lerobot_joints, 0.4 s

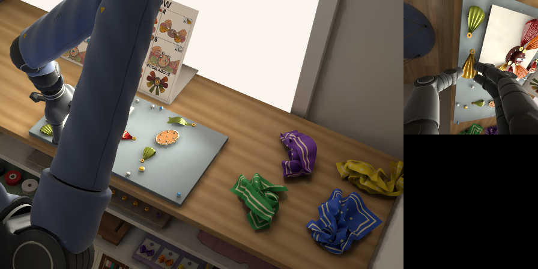R joints 139 -1 -124 130 -48 13 -154, 542 57 72, 22 -13 -97, 97 10 21, 22, tips 0 -28 177, 15 14 179, -15 18 180. Torso joints 554. Camera -436 -730 1416, 63 27 -73, 47 -88 8
{"j1.pos": 139.4, "j2.pos": -1.1, "j3.pos": -124.4, "j4.pos": 129.7, "j5.pos": -48.2, "j6.pos": 13.0, "j7.pos": -153.6, "grip.pos": 14, "thumb_x.pos": 0.0, "thumb_y.pos": -28.0, "thumb_z.pos": 176.6, "index_x.pos": 15.2, "index_y.pos": 14.1, "index_z.pos": 179.3, "middle_x.pos": -15.2, "middle_y.pos": 18.4, "middle_z.pos": 180.1, "t1.pos": 554.4}

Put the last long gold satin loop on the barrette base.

{"j1.pos": 138.2, "j2.pos": -2.1, "j3.pos": -123.6, "j4.pos": 124.7, "j5.pos": -51.2, "j6.pos": 19.8, "j7.pos": -139.9, "grip.pos": 5, "thumb_x.pos": 0.0, "thumb_y.pos": -15.6, "thumb_z.pos": 172.7, "index_x.pos": 15.2, "index_y.pos": 5.6, "index_z.pos": 175.8, "middle_x.pos": -15.2, "middle_y.pos": 4.2, "middle_z.pos": 175.0, "t1.pos": 554.4}
